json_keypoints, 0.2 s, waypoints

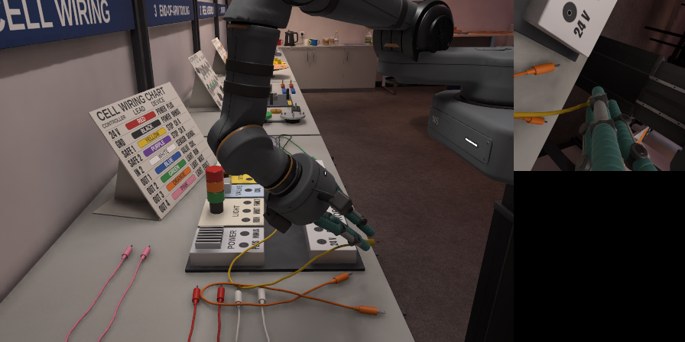R 298 64 99, -69 -25 -68, -5 -92 39, 16. Base. Camera 474 678 475, 1 -93 -37, -100 0 -2
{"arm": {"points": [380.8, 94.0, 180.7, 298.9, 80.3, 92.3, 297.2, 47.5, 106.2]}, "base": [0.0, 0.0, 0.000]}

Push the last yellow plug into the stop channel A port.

{"arm": {"points": [387.9, 68.0, 234.3, 314.7, 55.2, 138.9, 311.0, 28.9, 149.6]}, "base": [0.0, 0.2, 0.000]}
